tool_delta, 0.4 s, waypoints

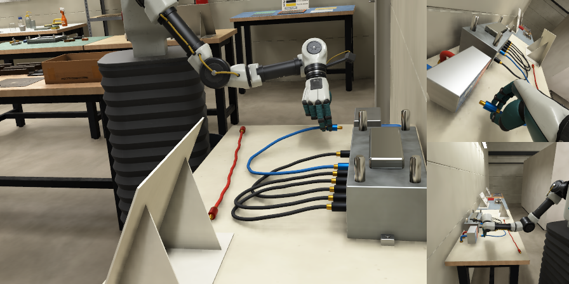R 286 453 1548, 12 99 -3, -26 0 -97, 11, tips 14 31 124, 24 59 126, 6 56 126, -10 43 56, -22 42 51. Base. Camera 521, -3 29 96, 100 9 0

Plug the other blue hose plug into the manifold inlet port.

R518502511499505501489t503525490i498487495m500488494r500500500l500500500 B500500500
